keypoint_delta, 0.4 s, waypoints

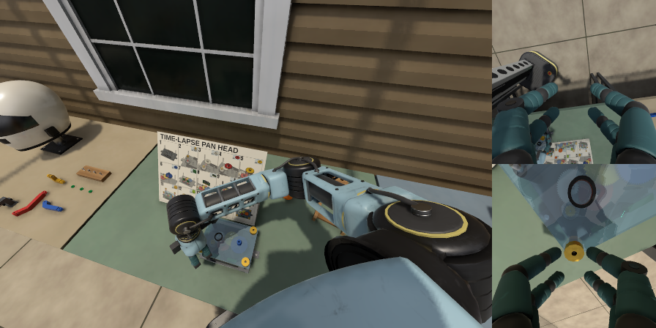R -157 591 163, -8 99 -8, 69 -1 -72, 30, tips 19 -23 131, 19 23 131, -19 22 131, -19 -21 131. L -499 305 -155, 0 100 0, -91 0 42, 40, tips 19 28 131, 19 -28 131, -19 -28 131, -19 27 131. Base. Head -30 48. Camera 676, 0 74 67, 100 0 0

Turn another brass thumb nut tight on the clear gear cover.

R501500500509500471507500514t500509500i500494500m500493500r500506500 L500500500496500502504500498t500500500i500500500m500500500r500501500 B500500500
